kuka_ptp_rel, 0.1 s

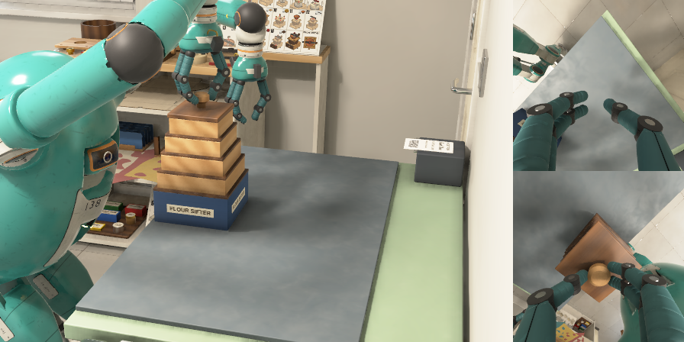R joints 144 44 -67 96 124 -105 -134, 374 7 267, -1 -1 -100, -70 -72 1, 26, tips 0 -23 145, 12 21 147, -12 20 146. L joints 131 101 -85 124 -67 93 96, 394 307 133, 0 0 -100, 72 70 0, 21, tips 0 16 146, 12 -23 146, -12 -22 146. Torso joints 380. Base. Camera 832 -1354 688, -23 90 -38, 97 25 1

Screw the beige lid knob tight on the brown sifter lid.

R: PTP_REL {A1 0.09, A2 0.04, A3 -0.14, A4 -0.03, A5 0.06, A6 0.09, A7 0.89}
R: GRIP(11.5)
R: SET_thumb({thumb_x 0.0, thumb_y 2.5, thumb_z 0.2})
R: SET_index({index_x 0.0, index_y 3.5, index_z 0.2})
R: SET_middle({middle_x 0.0, middle_y 2.3, middle_z 0.1})
L: GRIP(20.8)
